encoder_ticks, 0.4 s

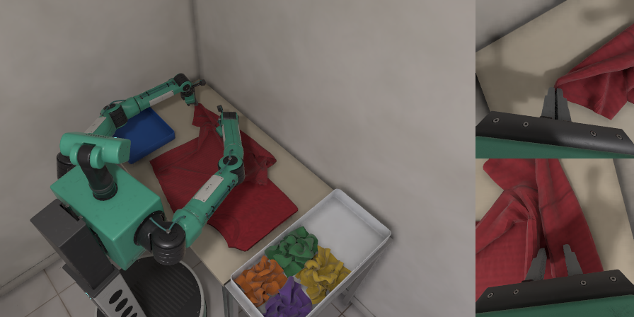R joints 81 -5 -102 38 -82 53 -34, 789 110 26, 24 32 -92, 95 -26 16, 32. L joints 68 32 -62 52 60 -71 -28, 840 360 55, 36 0 -93, -66 -71 -25, 2. Torso joints 633. Base. Camera -226 -774 1543, 48 38 -79, 62 -78 0
2971,1988,889,2482,1113,2646,1656,32,2826,2407,1347,2645,2726,1241,1729,2,633,0,0,2048

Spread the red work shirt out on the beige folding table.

2959,1980,889,2463,1113,2641,1644,32,2826,2406,1347,2643,2726,1241,1728,0,633,0,0,2048
